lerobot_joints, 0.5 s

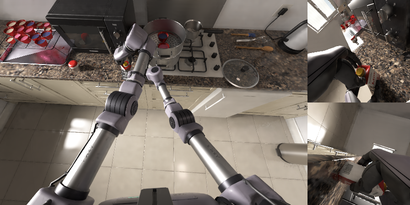R joints 47 -15 26 -113 58 8, 678 146 44, 75 53 -39, -58 82 0, 50, tips 15 10 124, 23 75 125, 5 76 125, -13 76 122, -34 75 109. L joints 68 -21 26 -45 -98 93, 692 147 135, 0 0 -100, -20 -98 0, 38, tips 15 -20 124, 23 -73 125, 5 -74 125, -11 -40 66, -27 -38 59. Torso joints 482. Base. Camera 216 -3 653, 36 -2 -93, -6 -100 0
{"right_j1.pos": 47.2, "right_j2.pos": -15.2, "right_j3.pos": 26.3, "right_j4.pos": -112.8, "right_j5.pos": 57.7, "right_j6.pos": 7.6, "right_grip.pos": 52, "right_thumb_x.pos": 15.3, "right_thumb_y.pos": 10.4, "right_thumb_z.pos": 124.4, "right_index_x.pos": 23.0, "right_index_y.pos": 75.1, "right_index_z.pos": 125.4, "right_middle_x.pos": 5.0, "right_middle_y.pos": 75.8, "right_middle_z.pos": 125.3, "right_ring_x.pos": -13.4, "right_ring_y.pos": 76.0, "right_ring_z.pos": 121.8, "right_little_x.pos": -34.0, "right_little_y.pos": 75.1, "right_little_z.pos": 108.8, "left_j1.pos": 68.0, "left_j2.pos": -20.6, "left_j3.pos": 25.6, "left_j4.pos": -44.8, "left_j5.pos": -97.9, "left_j6.pos": 92.7, "left_grip.pos": 40, "left_thumb_x.pos": 14.8, "left_thumb_y.pos": -20.1, "left_thumb_z.pos": 124.1, "left_index_x.pos": 22.8, "left_index_y.pos": -73.0, "left_index_z.pos": 125.2, "left_middle_x.pos": 5.0, "left_middle_y.pos": -73.9, "left_middle_z.pos": 124.8, "left_ring_x.pos": -11.3, "left_ring_y.pos": -39.8, "left_ring_z.pos": 66.4, "left_little_x.pos": -27.1, "left_little_y.pos": -37.7, "left_little_z.pos": 59.5, "t1.pos": 481.8, "forward.pos": 0.0, "left.pos": 0.0, "turn_left.pos": 0.0}

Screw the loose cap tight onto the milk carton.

{"right_j1.pos": 47.2, "right_j2.pos": -15.2, "right_j3.pos": 26.3, "right_j4.pos": -112.7, "right_j5.pos": 57.7, "right_j6.pos": 7.6, "right_grip.pos": 37, "right_thumb_x.pos": 16.9, "right_thumb_y.pos": 35.6, "right_thumb_z.pos": 120.4, "right_index_x.pos": 22.1, "right_index_y.pos": 62.6, "right_index_z.pos": 123.3, "right_middle_x.pos": 5.0, "right_middle_y.pos": 69.6, "right_middle_z.pos": 124.1, "right_ring_x.pos": -13.5, "right_ring_y.pos": 73.2, "right_ring_z.pos": 120.8, "right_little_x.pos": -36.9, "right_little_y.pos": 72.9, "right_little_z.pos": 108.9, "left_j1.pos": 68.0, "left_j2.pos": -20.7, "left_j3.pos": 25.7, "left_j4.pos": -44.8, "left_j5.pos": -98.1, "left_j6.pos": 92.7, "left_grip.pos": 26, "left_thumb_x.pos": 14.8, "left_thumb_y.pos": -26.2, "left_thumb_z.pos": 124.1, "left_index_x.pos": 22.5, "left_index_y.pos": -65.5, "left_index_z.pos": 125.2, "left_middle_x.pos": 5.0, "left_middle_y.pos": -66.5, "left_middle_z.pos": 124.8, "left_ring_x.pos": -11.4, "left_ring_y.pos": -39.7, "left_ring_z.pos": 66.0, "left_little_x.pos": -27.1, "left_little_y.pos": -37.6, "left_little_z.pos": 59.1, "t1.pos": 481.8, "forward.pos": 0.2, "left.pos": 0.0, "turn_left.pos": 0.0}
